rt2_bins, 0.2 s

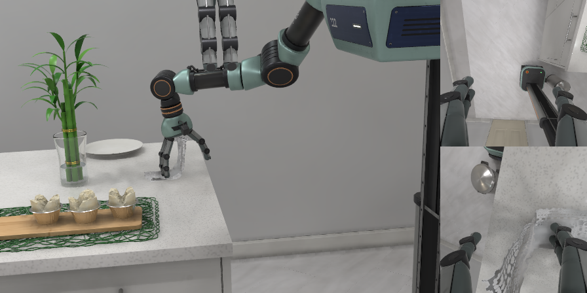R 405 -560 942, -20 -7 -98, 92 34 -22, 117, tips 0 -65 148, 12 69 148, -12 69 148. L 410 362 1343, 0 0 -100, 0 -100 0, 126, tips 0 75 145, 12 -74 147, -12 -74 147. Camera 485 1097 1415, -10 -96 -25, -99 12 -4

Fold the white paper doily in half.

0 115 123 128 128 128 128 79 128 128 127 128 128 127 128 128 127 128 128 128 128 128 128 0 128 128 128 128 128 128 128 128 128
